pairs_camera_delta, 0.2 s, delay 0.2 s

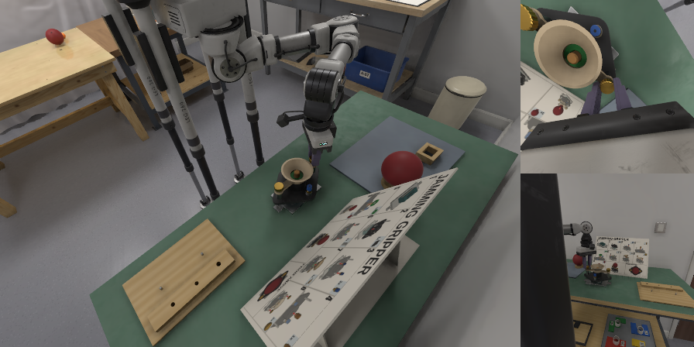R 150 -44 689, 9 63 77, -12 -76 64, 23. Base. Camera 618, -9 -63 -77

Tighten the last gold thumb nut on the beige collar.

position x=+1 y=+1 z=+1 rotation rx=+5.5 ry=+35.2 rz=+43.1 grip=-10 | base forward=+0 left=+0 turn_left=+0.0
